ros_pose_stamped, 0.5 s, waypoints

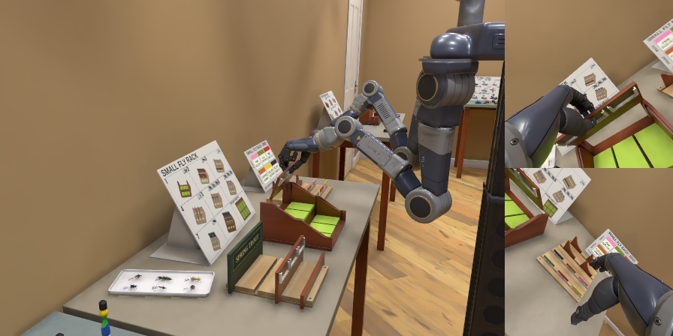R 422 -321 218, 0 0 -100, 96 27 0, 96, tips 15 -12 123, 21 106 124, 4 106 125, -13 107 122, -28 104 102. L 509 65 211, 40 -2 -91, -91 2 -40, 3, tips 15 -38 124, 24 -56 125, 5 -55 125, -10 -43 56, -22 -42 51. Base. Camera 112 1344 576, 37 -89 -26, -93 -38 0
right_pose: {position: {x: 0.4220, y: -0.3208, z: 0.2181}, orientation: {x: 0.605, y: 0.796, z: -0.001, w: 0.001}}
right_gripper: {position: 0.0960}
right_thumb: {thumb_x: 0.0150, thumb_y: -0.0120, thumb_z: 0.1231}
right_index: {index_x: 0.0211, index_y: 0.1057, index_z: 0.1242}
right_middle: {middle_x: 0.0040, middle_y: 0.1062, middle_z: 0.1253}
right_ring: {ring_x: -0.0125, ring_y: 0.1067, ring_z: 0.1216}
right_little: {little_x: -0.0282, little_y: 0.1044, little_z: 0.1022}
left_pose: {position: {x: 0.5087, y: 0.0646, z: 0.2112}, orientation: {x: -0.683, y: 0.700, z: -0.153, w: 0.139}}
left_gripper: {position: 0.0027}
left_thumb: {thumb_x: 0.0152, thumb_y: -0.0378, thumb_z: 0.1243}
left_index: {index_x: 0.0238, index_y: -0.0560, index_z: 0.1250}
left_middle: {middle_x: 0.0049, middle_y: -0.0549, middle_z: 0.1254}
left_ring: {ring_x: -0.0103, ring_y: -0.0430, ring_z: 0.0562}
left_little: {little_x: -0.0221, little_y: -0.0415, little_z: 0.0507}
base: {forward: 0.0000, left: 0.0000, turn_left: 0.000}

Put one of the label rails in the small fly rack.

right_thumb: {thumb_x: 0.0149, thumb_y: -0.0119, thumb_z: 0.1231}
left_pose: {position: {x: 0.5071, y: 0.0656, z: 0.1994}, orientation: {x: -0.683, y: 0.701, z: -0.154, w: 0.139}}
left_gripper: {position: 0.0000}
left_thumb: {thumb_x: 0.0162, thumb_y: -0.0568, thumb_z: 0.1173}
left_index: {index_x: 0.0220, index_y: -0.0470, index_z: 0.1216}
left_middle: {middle_x: 0.0049, middle_y: -0.0439, middle_z: 0.1194}
left_ring: {ring_x: -0.0106, ring_y: -0.0425, ring_z: 0.0559}
left_little: {little_x: -0.0217, little_y: -0.0415, little_z: 0.0506}
base: {forward: 0.0001, left: 0.0000, turn_left: 0.000}
